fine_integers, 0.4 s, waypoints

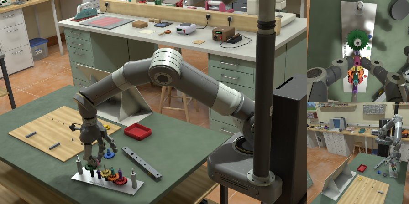R 602 310 105, 1 -1 -100, 25 -97 1, 9, tips 0 -19 175, 30 96 176, 0 13 178, -30 94 176. Base. Camera -591 1182 1042, 63 -65 -43, -74 -66 -8
60239,30960,10541,31019,4021,59,872,0,-1903,17540,3034,9590,17579,0,1299,17779,-3034,9431,17620,0,0,0

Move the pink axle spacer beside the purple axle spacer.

60257,30932,9915,31020,4022,68,0,0,-1123,17259,3034,9503,17621,0,-131,17194,-3034,9412,17625,2,2,3
